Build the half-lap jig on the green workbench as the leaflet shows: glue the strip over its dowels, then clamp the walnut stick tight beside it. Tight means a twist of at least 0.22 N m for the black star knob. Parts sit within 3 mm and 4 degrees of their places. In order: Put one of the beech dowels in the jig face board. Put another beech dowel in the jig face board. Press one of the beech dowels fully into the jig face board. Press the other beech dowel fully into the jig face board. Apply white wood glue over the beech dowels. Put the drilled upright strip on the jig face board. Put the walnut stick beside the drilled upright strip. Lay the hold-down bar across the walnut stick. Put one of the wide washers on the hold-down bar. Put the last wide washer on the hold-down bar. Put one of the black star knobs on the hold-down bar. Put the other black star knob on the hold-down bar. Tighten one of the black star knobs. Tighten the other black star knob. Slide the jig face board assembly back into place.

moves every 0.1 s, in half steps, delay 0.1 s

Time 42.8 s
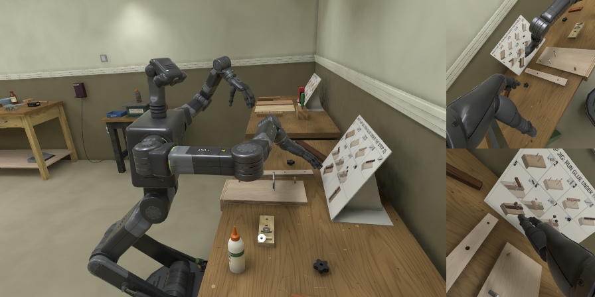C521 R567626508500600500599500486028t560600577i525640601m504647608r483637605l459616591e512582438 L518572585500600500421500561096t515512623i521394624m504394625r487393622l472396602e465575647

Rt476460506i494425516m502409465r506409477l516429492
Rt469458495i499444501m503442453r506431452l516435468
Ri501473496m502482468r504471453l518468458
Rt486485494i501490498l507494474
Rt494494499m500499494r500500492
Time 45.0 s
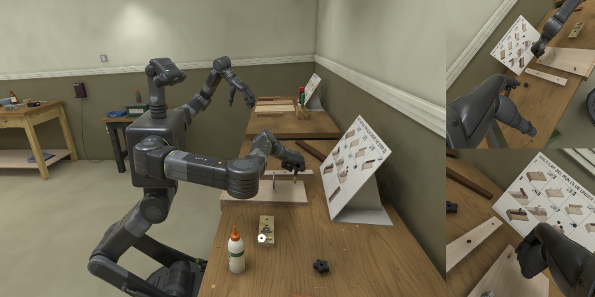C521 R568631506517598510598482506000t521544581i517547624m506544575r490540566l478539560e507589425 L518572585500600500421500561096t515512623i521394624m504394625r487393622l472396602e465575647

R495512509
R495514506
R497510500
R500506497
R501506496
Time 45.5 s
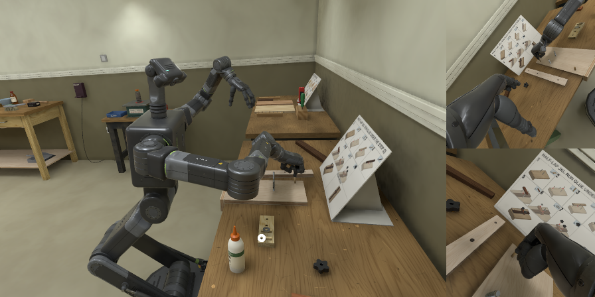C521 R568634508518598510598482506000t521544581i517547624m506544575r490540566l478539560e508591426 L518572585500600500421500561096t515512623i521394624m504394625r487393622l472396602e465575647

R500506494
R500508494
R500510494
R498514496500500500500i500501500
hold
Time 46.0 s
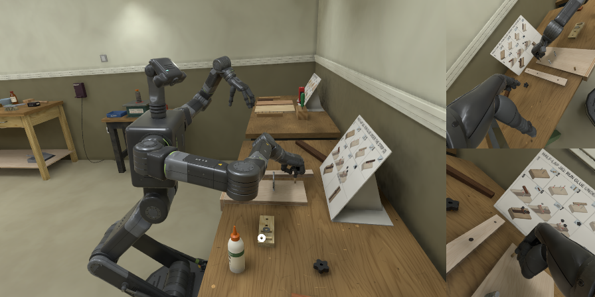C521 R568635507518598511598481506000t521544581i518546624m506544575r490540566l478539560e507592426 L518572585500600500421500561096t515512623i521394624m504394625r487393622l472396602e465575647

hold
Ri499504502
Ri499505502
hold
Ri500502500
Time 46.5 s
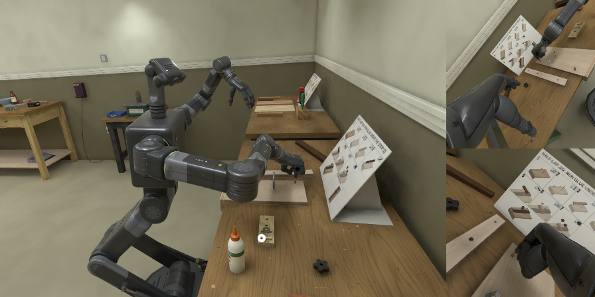C521 R568635507518598511598481506000t521544581i517549625m506544575r490540566l478539560e507592425 L518572585500600500421500561096t515512623i521394624m504394625r487393622l472396602e465575647

Ri500499500
hold
R497502497i500499500
R497492497i500499500
R498482499
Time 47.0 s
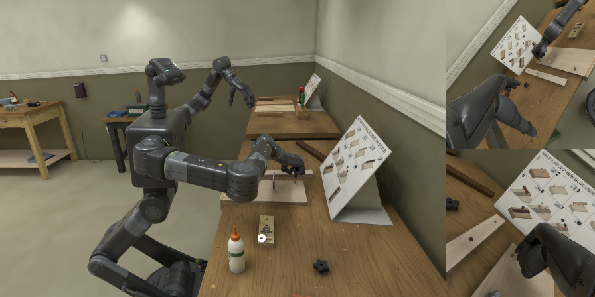C521 R568635507518598510598482506000t521544581i517548625m506544575r490540566l478539560e507592425 L518572585500600500421500561096t515512623i521394624m504394625r487393622l472396602e465575647

R498474499
R498476499
R496486499i500501500
hold
hold
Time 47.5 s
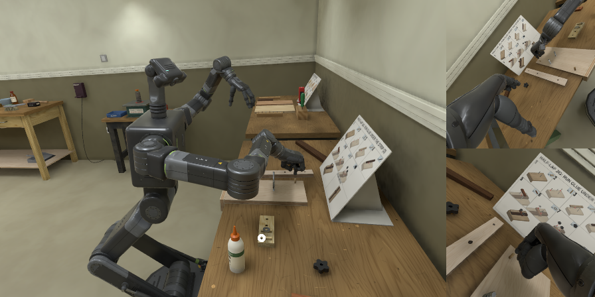C521 R568631507518598510598482506000t521544580i518546624m506544575r490540566l478539560e508590426 L518572585500600500421500561096t515512623i521394624m504394625r487393622l472396602e465575647

R500498497i500502501
Ri500502501
hold
hold
R500506497
R501516496e498502499
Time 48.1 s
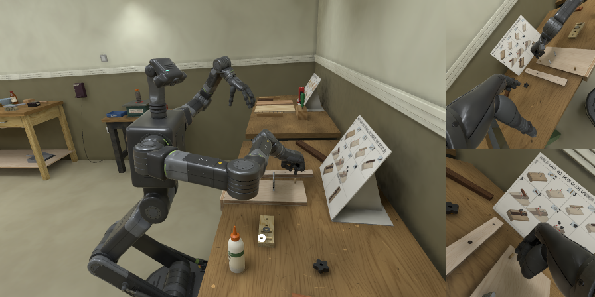C521 R568631507518598510598482506000t521544580i518548625m506544575r490540566l478539560e508590426 L518572585500600500421500561096t515512623i521394624m504394625r487393622l472396602e465575647

R500518497
R498510499
R497508497
R497508497
R497510497
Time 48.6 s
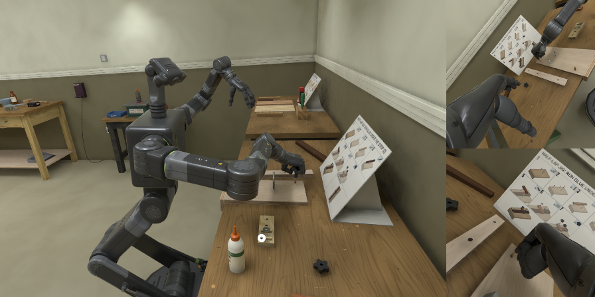C521 R568635507518598510598482506000t521544580i518548625m506544575r490540566l478539560e507591425 L518572585500600500421500561096t515512623i521394624m504394625r487393622l472396602e465575647

R497512497i499500500
R497516497
R500522497
R500526497
R497528497i499503501
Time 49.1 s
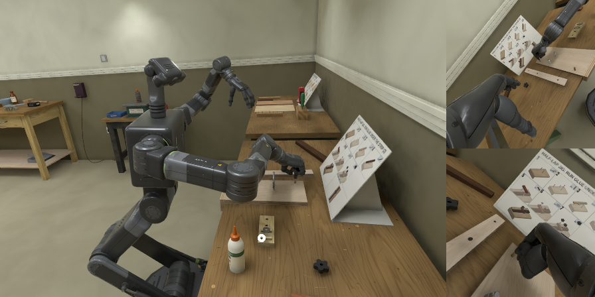C521 R569635507519598511598480506000t521544580i518546624m506544575r490540566l478539560e507592425 L518572585500600500421500561096t515512623i521394624m504394625r487393622l472396602e465575647

R497532497
R498534496i499505501
R498528496
hold
hold
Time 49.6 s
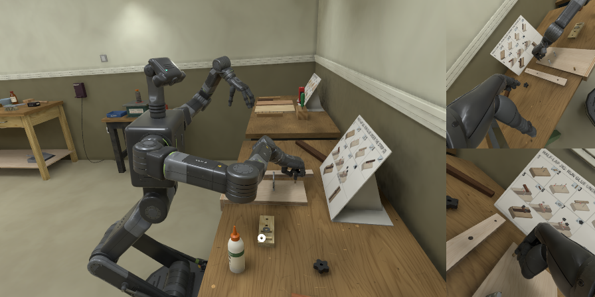C521 R568637507519597511598480506000t521544580i518545623m506544575r490540566l478539560e507593425 L517572585500600500421500561096t515512623i521394624m504394625r487393622l472396602e465575647

hold
R498504496
R495478496i498508503
R497450497i499506502e504466498
R493426499
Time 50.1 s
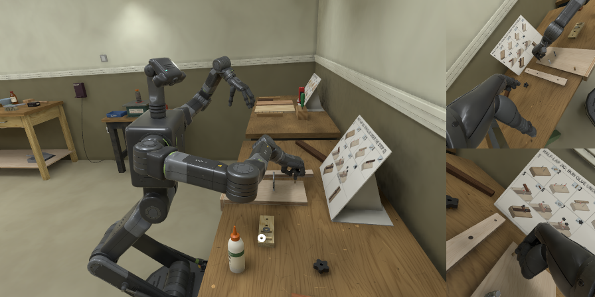C521 R568634507518598510598482506000t521544580i517548625m506544575r490540566l478539560e507590425 L518572585500600500421500561096t515512623i521394624m504394625r487393622l472396602e465575647

R472428505i500499500
R447442509
R419468514
R399488519e502490501
R388500519i500499500e503494508
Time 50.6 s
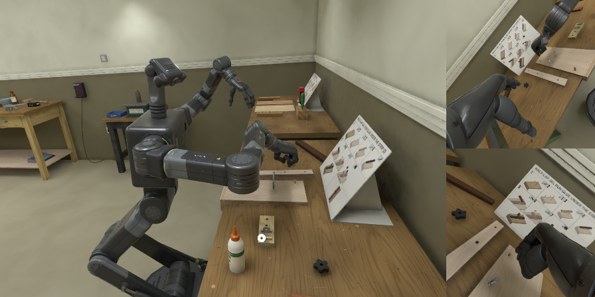C521 R558621509518598510598481506000t521544580i517549625m506544575r490540566l478539560e507585425 L518572585500600500421500561096t515512623i521394624m504394625r487393622l472396602e465575647

R386500518e507496517
R386498518e510498525
R388498517e515498534
R391496516e518492547
R398498517e518466555
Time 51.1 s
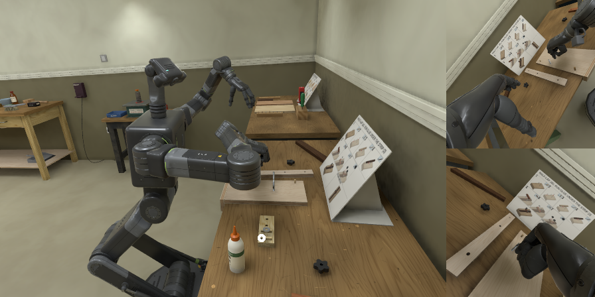C521 R530621514518598511598481506000t521544580i517547624m506544575r490540566l478539560e509584429 L518572585500600500421500561096t515512623i521394624m504394625r487393622l472396602e465575647

R410504515e515444556
R428512509e509440550
R452524503e506458539
R476532500e505488525
R490538499e504514514
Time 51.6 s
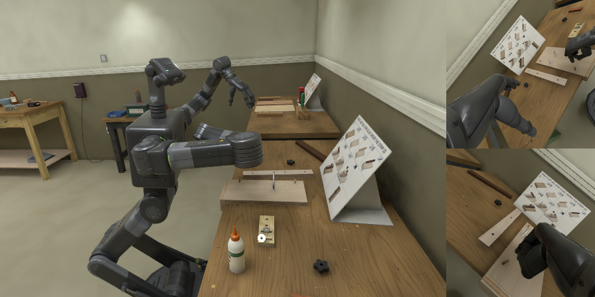C521 R509624517518598510598481506000t521544580i517547624m506544575r490540566l478539560e513573442 L518572586500600500421500561096t515512623i521394624m504394625r487393622l472396602e466576647

R497534500e502520510
R498522499
R498510499
hold
hold
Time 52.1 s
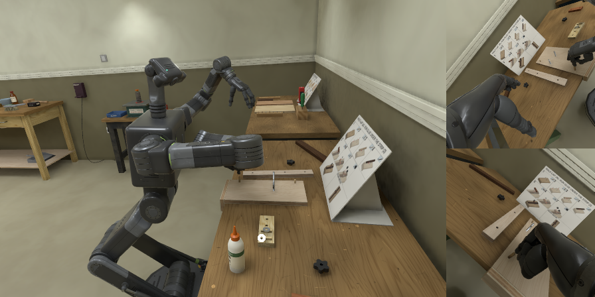C521 R509630518518598510598482506000t521544580i517547624m506544575r490540566l478539560e513576443 L518572585500600500421500561096t515512623i521394624m504394625r487393622l472396602e465575647

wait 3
R502506494
R507516492
R504516493
R500510497
R497508500
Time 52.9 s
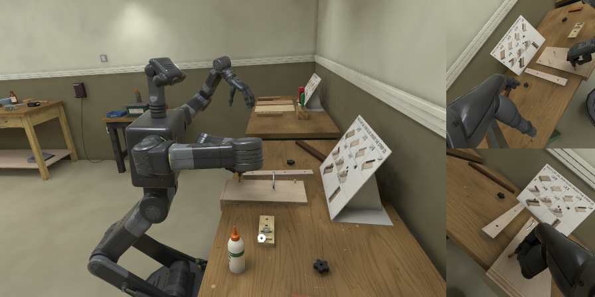C521 R509633517518598510598482506000t521544580i517547624m506544575r490540566l478539560e513578442 L518572585500600500421500561096t515512623i521394624m504394625r487393622l472396602e465575647

R497506503
R497504503
R497506503
R499510502i500502501
R500514497
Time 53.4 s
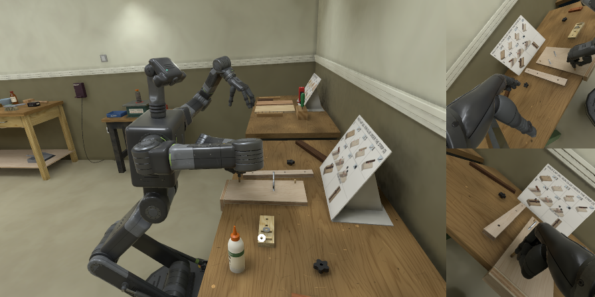C521 R509635518518598511598481506000t521544580i517546624m506544575r490540566l478539560e513579443 L518572585500600500421500561096t515512623i521394624m504394625r487393622l472396602e465575647

R500512497
Ri499503501
hold
hold
Ri499504501
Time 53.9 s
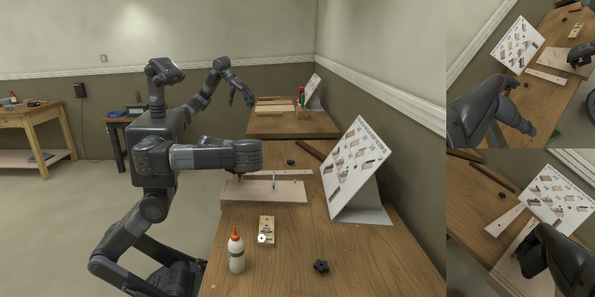C521 R509635518518598511598481506000t521544580i517547624m506544575r490540566l478539560e513580443 L518572585500600500421500561096t515512623i521394624m504394625r487393622l472396602e465575647

R498510496
R498514496
R498518496
R498522496
R498524496
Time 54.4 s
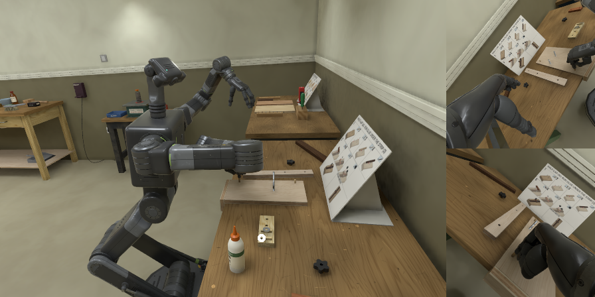C521 R509636518519598511598480506000t521544580i518545624m506544575r490540566l478539560e513580443 L517572585500600500421500561096t515512623i521394624m504394625r487393622l472396602e465575647

R498528493
Ri499506502
R497520495
hold
R498522496i499508502
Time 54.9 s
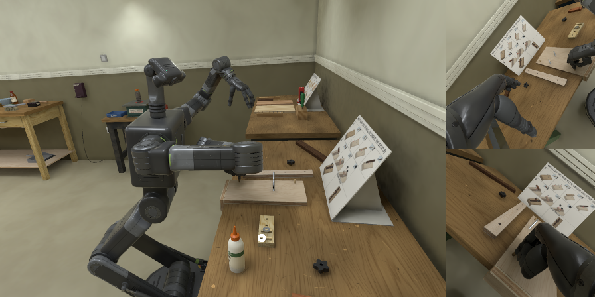C521 R509637518519598511598480506000t521544580i518546624m506544575r490540566l478539560e513581443 L517572585500600500421500561096t515512623i521394624m504394625r487393622l472396602e465575647

hold
Ri498508502
hold
R498518496
R498508496i498509503e502496504
R500494497e502486504
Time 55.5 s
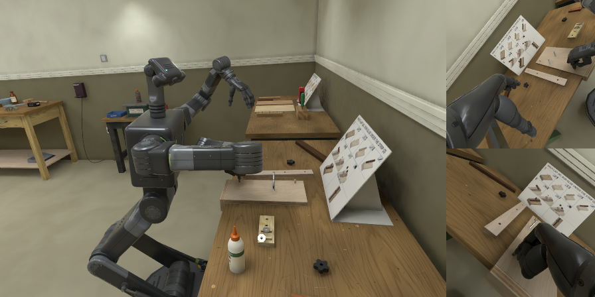C521 R509637518519598511598481506000t521544580i517546624m506544575r490540566l478539560e513581443 L517572585500600500421500561096t515512623i521394624m504394625r487393622l472396602e465575647

R500476497i498509502
R501458498
R500440500i500498499
R498428499i501496499e493448496
R498412499i501495499e485412493
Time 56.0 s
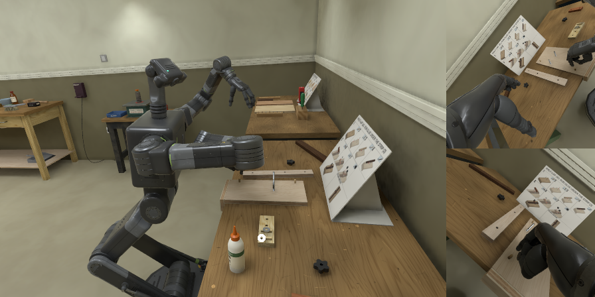C521 R509627518518598510598482506000t521544580i516554626m506544575r490540566l478539560e513573442 L518572585500600500421500561096t515512623i521394624m504394625r487393622l472396602e466575647

R497398497i501495499e472386486 Le499500502
R497390497i501496499e463386484
R497384497i500498499e462408480
R499386492e464434471
R501394477499500502500
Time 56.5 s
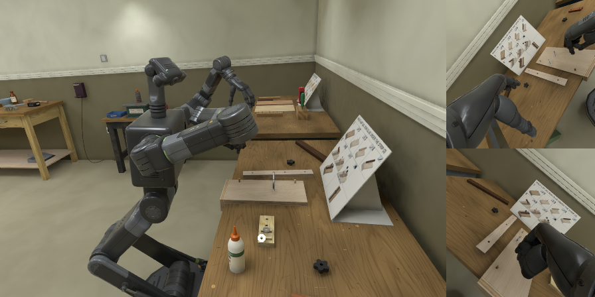C521 R509600518518598510598481506000t521544580i517548624m506544575r490540566l478539560e504548437 L518572585500600500421500561096t515512623i521394624m504394625r487393622l472396602e466576647

R508410448499502504500
R511434420498504506500
R514456398498504506500
R513472390496504507500
R516482387496506507500
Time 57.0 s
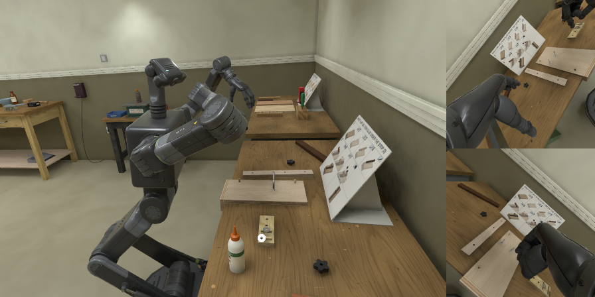C521 R511583503515598509599485504000t521544580i517548624m506544575r490540566l478539560e496546420 L518572585500600500421500561096t515512623i521394624m504394625r487393622l472396602e466575647

R516484387495506506500
R515484388495504506500e428536412
R513484387496504507500
R515482386496506507500
R517482383496506507500
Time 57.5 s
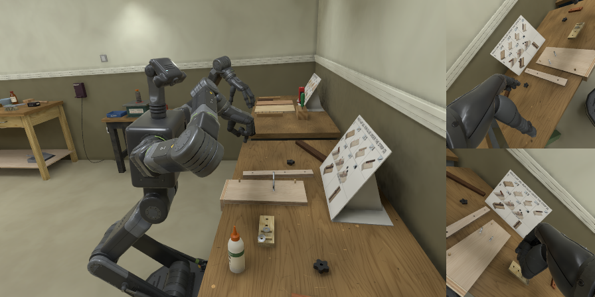C521 R515578471508600505600492500000t521544580i517548624m506544575r490540566l478539560e475559392 L518572585500600500421500561096t515512623i521394624m504394625r487393622l472396602e465575647

R519480387496506507500
R519478389495504506500
R518482399495504506500
R517486407495504506500
R512490425496504505500
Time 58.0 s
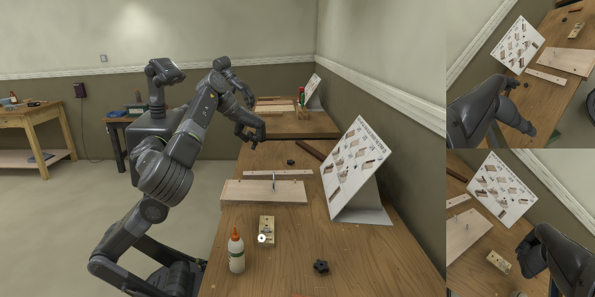C521 R519573442502600501600498496000t521544580i517548624m506544575r490540566l478539560e460567383 L518572585500600500421500561096t515512623i521394624m504394625r487393622l472396602e465575647

R507492446
R504494471499502502500
hold
hold
hold
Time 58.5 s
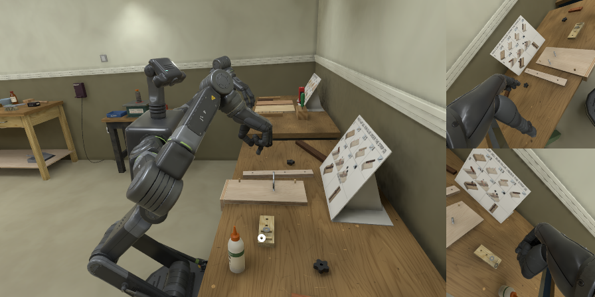C521 R520572432500600500600500494000t521544580i517548624m506544575r490540566l478539560e457568382 L518572585500600500421500561096t515512623i521394624m504394625r487393622l472396602e465575647

R500500500
R500500500
R502502501
Re496496499
hold
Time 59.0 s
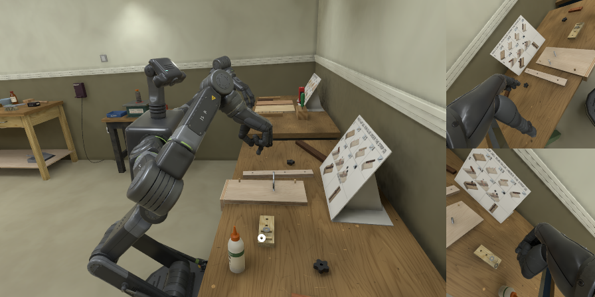C521 R521572433500600500600500494000t521544580i517548624m506544575r490540566l478539560e457568382 L518571585500600500421500561096t515512623i521394624m504394625r487393622l472396602e465575647

R500498500
hold
hold
B498498500
B491493500
B481486500
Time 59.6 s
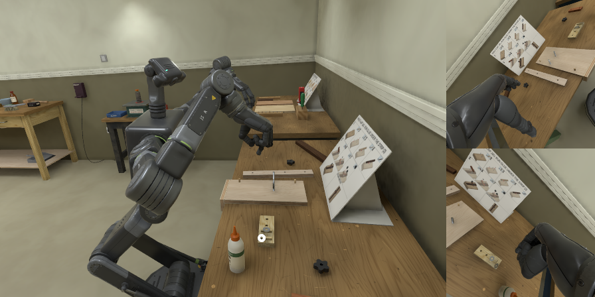C521 R521572433500600500600500494000t521544580i517548624m506544575r490540566l478539560e457568381 L518572585500600500421500561096t515512623i521394624m504394625r487393622l472396602e465575647

B471479500
B463473500
B456468500
B451464500
B450463500
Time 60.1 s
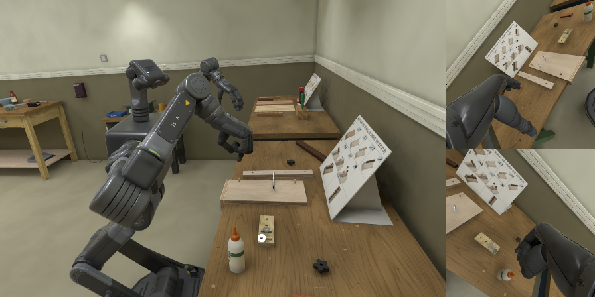C521 R500572419500600500600500494000t521544580i517548624m506544575r490540566l478539560e433568366 L497571571500600500421500561096t515512623i521394624m504394625r487393622l472396602e442575632

B449463500
B452465500
B456467500
B462472500
B469478499
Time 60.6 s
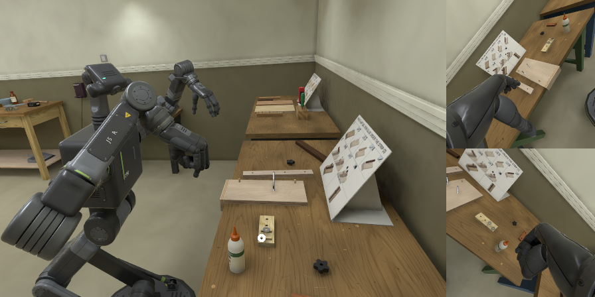C521 R472572401500600500600500494000t521544580i517548624m506544575r490540566l478539560e407568349 L469571553501600500421500561096t515512623i521394624m504394625r487393622l472396602e416575614

B479484499
B489492500
hold
hold
hold
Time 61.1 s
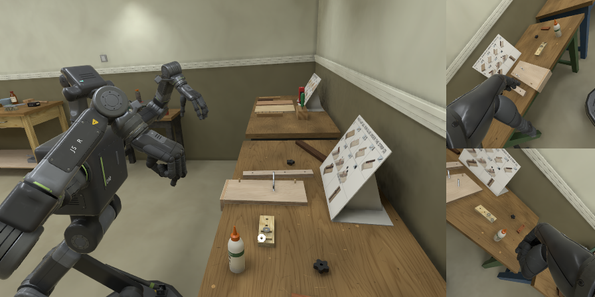C521 R465572396500600500600500494000t521544580i517548624m506544575r490540566l478539560e402568345 L462572548500600500421500561096t515512623i521394624m504394625r487393622l472396602e409575610

hold
hold
hold
hold
hold
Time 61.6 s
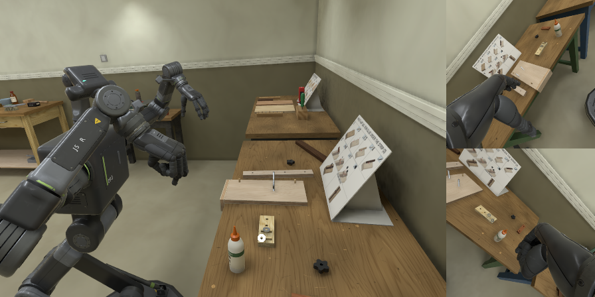C521 R465572396500600500600500494000t521544580i517548624m506544575r490540566l478539560e401568345 L462571548500600500421500561096t515512623i521394624m504394625r487393622l472396602e410575610

L507506482495496503500t500498501i500502501m500503500r500503500l500502501
L514514459488494508500t500496501i500505501m500505500r500505500l500503502
L521522433482490511500t500496501m500505500r500505500
L527530417475488513500t500494501i500506500m500505500r500505500
L529536406473486516500t500494500i500505500m500505500r500505500l500503502
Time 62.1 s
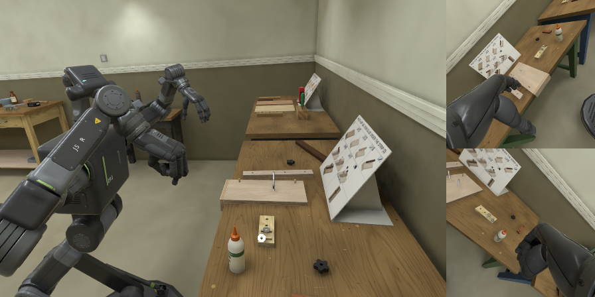C521 R465572396500600500600500494000t521544580i517548624m506544575r490540566l478539560e401568345 L465575538495599491417501556094t515508624i521400625m504399625r488398622l472398604e416576608

L530538401470484516500t500496501i500501500m500501500l500504502
L528538400470484516500t500491501i500504501m500503500
L530538401471484515500t500499500i500501500m500502500e546514474
L533540401470484514500t500501499i500501500m500502500
L533538401470484514500
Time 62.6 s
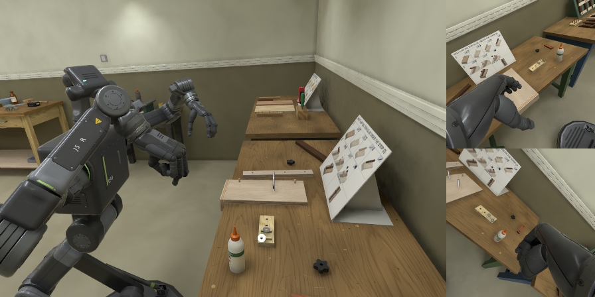C521 R465572396500600500600500494000t521544580i517548624m506544575r490540566l478539560e401568345 L472585512483592465410501544081t515500625i521405626m504403625r488403622l472402606e429580601

L530538401468484512500
L529536403468484509500
L526534406468484509500
L526534406468482509500
L527536404467482508500
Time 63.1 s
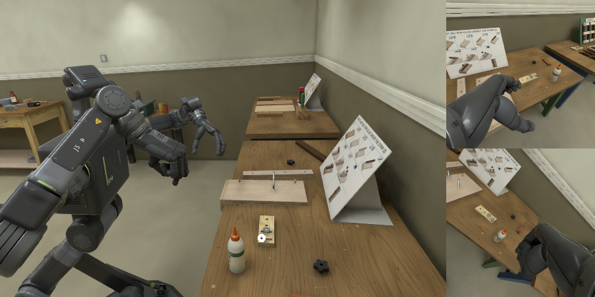C521 R465572396500600500600500494000t521544580i517548624m506544575r490540566l478539560e401568345 L479593488480578441406501533084t515503624i521404626m504404625r488403622l472402606e439587593

L527538402467484508500e540552445
L527540402467484508500e538558438
L527538402466482505500
L528538400466482505500
L527538399468482504500
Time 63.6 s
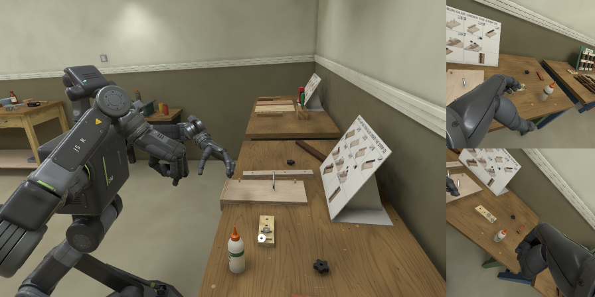C521 R465573396500600500600500494000t521544580i517548624m506544575r490540566l478539560e401568345 L486603461485557419402501519084t515503624i521404626m504404625r488403622l472402606e449601577

L527540399466482502500
L525540400466482500500
L527540402466482500500
L527540402466482500500e462598379
L526540406467482501500
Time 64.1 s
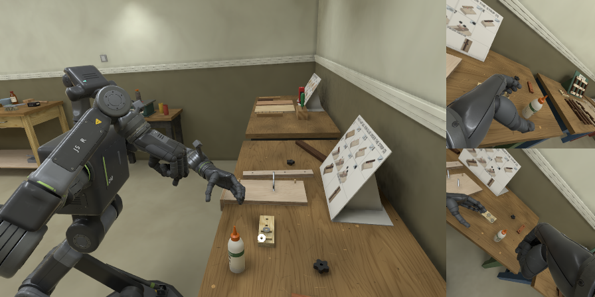C521 R465573395500600500600500494000t521544580i517548624m506544575r490540566l478539560e401568345 L494613431497527404400501503084t515503624i521404626m504404625r488403622l472402606e447632545

L524540415470484501500
L516544442480488501500
L507546474
L503540497497496500500
L502530504
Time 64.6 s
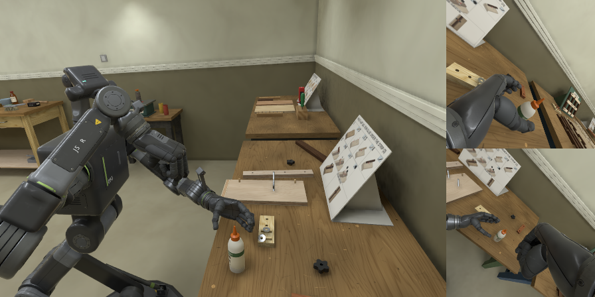C521 R465573395500600500600500494000t521544580i517548624m506544575r490540566l478539560e402568345 L498624415506510401400500494084t515503624i521404626m504404625r488403622l472402606e436644527

L500516503
L499504502
hold
hold
hold
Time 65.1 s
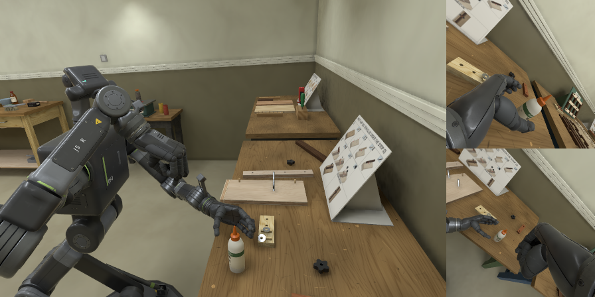C521 R465573395500600500600500494000t521544580i517548624m506544575r490540566l478539560e401568345 L499627415506509401400500494084t515503624i521404626m504404625r488403622l472402606e434646526

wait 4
L499496504
hold
hold
L499496502
hold
hold
L498502490498500499500e499498489
L496506478e501496480
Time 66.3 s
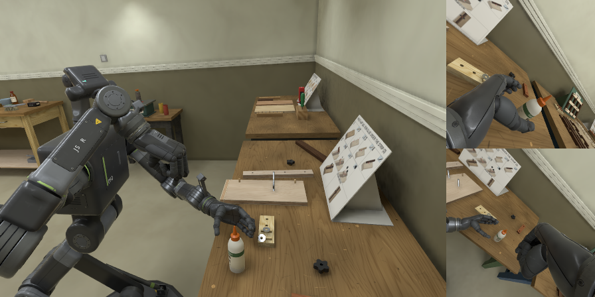C521 R465573396500600500600500494000t521544580i517548624m506544575r490540566l478539560e401568345 L499626415506509401400500494084t515503624i521404626m504404625r488403622l472402606e434645527

L496508470e506492478
L499510473e507490480
L500508476e507490480
L501508477e503494479
L500508479e501494477
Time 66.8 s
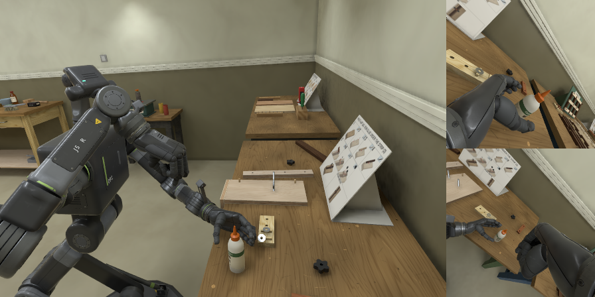C521 R465572395500600500600500494000t521544580i517548624m506544575r490540566l478539560e401567345 L498629408506509401400500494084t515503624i521404626m504404625r488403622l472402606e435644522

L498508477e501494477
L499506480e503494479
L500504482e503494481
L501500490
hold
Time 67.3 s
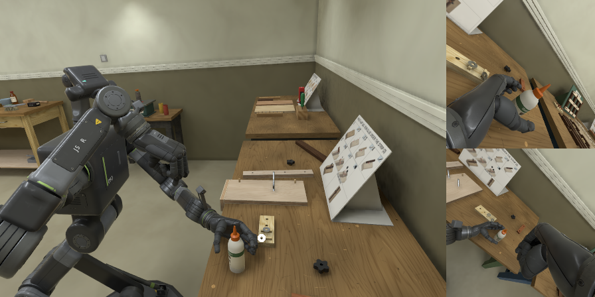C521 R465573395500600500600500494000t521544580i517548624m506544575r490540566l478539560e401568345 L499631402506509401400500494084t515503624i521404626m504404625r488403622l472402606e436642516

hold
hold
Lt500494500i500504500m500505500r500505500l500502501
hold
Lt500494500i500504500m500505500r500505500l501502501
Lt500494500i500504500m500505500r500505500l501504501
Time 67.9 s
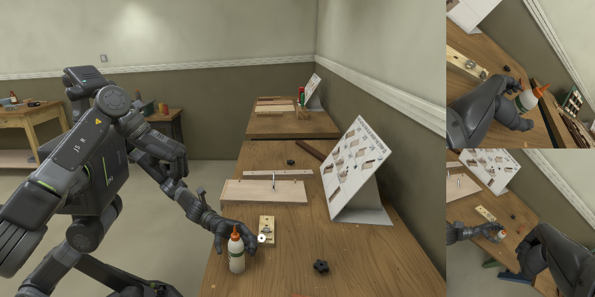C521 R465573396500600500600500494000t521544580i517548624m506544575r490540566l478539560e402568345 L499632402506509401400500494074t515497624i521408626m504408625r488408622l472404607e436642516

Lt500495500i500504500m500505500r500505500l500504502
Lt500495500i500504500m500505500r500505500l500502501
Lt500495500i500504500m500505500r500505500l500506501
Lt500495500i500504500m500505500r500505500l500508501
Lt500495500i500504500m500505500r500505500
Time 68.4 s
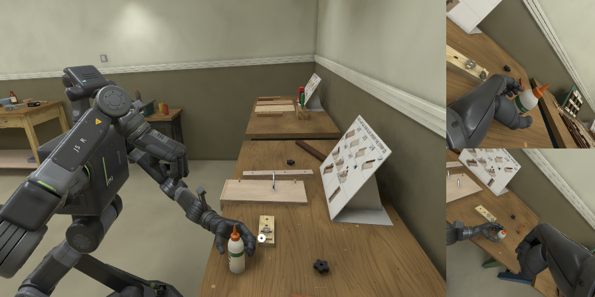C521 R465573396500600500600500494000t521544580i517548624m506544575r490540566l478539560e402568345 L499632402506509401400500494059t515489624i521414626m504416625r488415622l473413609e436642516

Lt500496500i500504500m500505500r500505500l500505500
Lt500496500i500505500m500505500r500505500l500506500
Lt500496500i500505500m500505500r500505500
Lt500496500i500505500m500505500r500505500l500505500
Lt500496500i500505500m500505500r500505500l500506500
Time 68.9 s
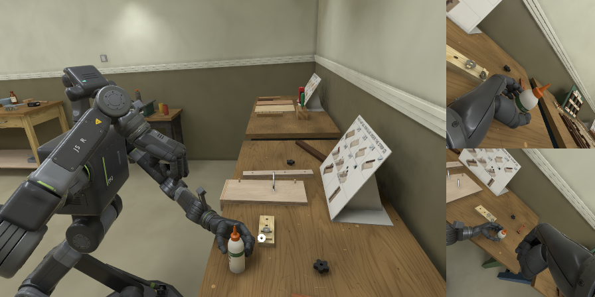C521 R465573395500600500600500494000t521544580i517548624m506544575r490540566l478539560e402568345 L499632402506509401400500494046t515483624i521421626m504424625r488423622l472421609e436642516

Lt500496500i500505500m500505500r500505500
Lt500496500i500505500m500499500r500505500l500505500
Lt500501500i500506500r500505500l500505500
Li500503500r500499500l500505500
Lt500493499i500503499m500504499r500501500l500502500
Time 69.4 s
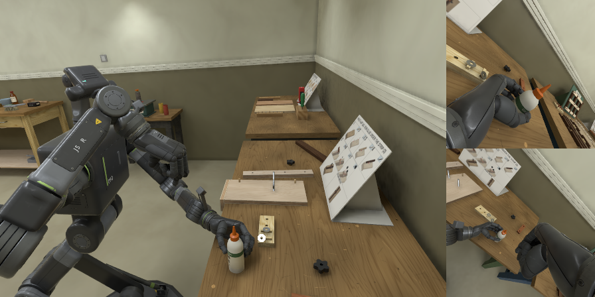C521 R465573396500600500600500494000t521544580i517548624m506544575r490540566l478539560e402568345 L499631402506509401400500494043t515484625i521428626m504424625r488428622l472430609e436642516

Lt501484498i500504499m500506499r500501500
Lt501479496i500507498m500507499r500503499
L499494502t501482496i500508498m500505499
L499482502t501482496i500510498m500506499l500501500e515486505
L499466502e529474509
